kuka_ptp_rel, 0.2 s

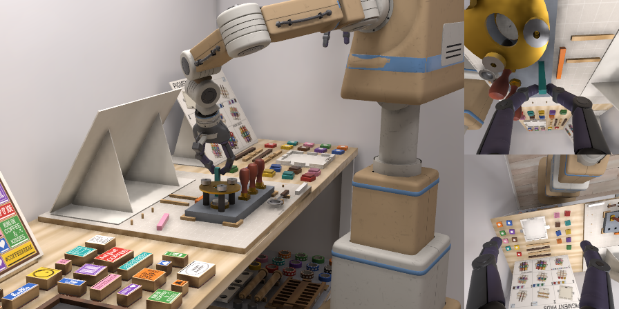R joints 132 30 -93 124 -84 40 96, 287 -195 401, 0 0 -100, 0 100 0, 126, tips 0 -74 146, 0 74 147. L joints 71 69 -96 101 -51 7 -49, 343 348 107, 9 -41 -91, 98 20 1, 8, tips 0 14 147, 0 -11 146. Torso joints 600. Base. Camera -598 1701 540, 54 -81 -23, -83 -56 1

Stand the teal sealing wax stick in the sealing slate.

L: PTP_REL {A1 -0.05, A2 -0.55, A3 0.06, A4 -0.32, A5 0.02, A6 -0.11, A7 0.21}
L: GRIP(0.0)
